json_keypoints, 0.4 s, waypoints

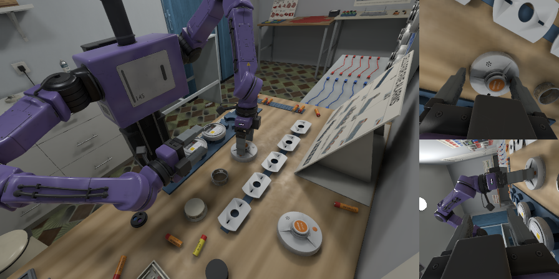R 441 -70 162, -5 100 0, 0 0 -100, 65. L 466 110 33, 3 -11 -99, 29 -95 11, 85. Base. Camera 770 -317 485, -59 51 -62, 72 68 -13
{"right": {"points": [447.0, -190.1, 161.8, 441.3, -70.2, 204.3, 441.4, -70.3, 118.8]}, "left": {"points": [462.7, 123.2, 151.8, 481.3, 60.1, 38.4, 450.7, 160.1, 26.6]}, "base": [0.0, 0.0, 0.000]}

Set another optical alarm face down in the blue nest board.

{"right": {"points": [446.9, -190.0, 161.8, 441.3, -70.1, 204.3, 441.4, -70.2, 118.8]}, "left": {"points": [462.6, 123.5, 148.3, 477.7, 72.3, 33.6, 454.4, 148.5, 24.6]}}
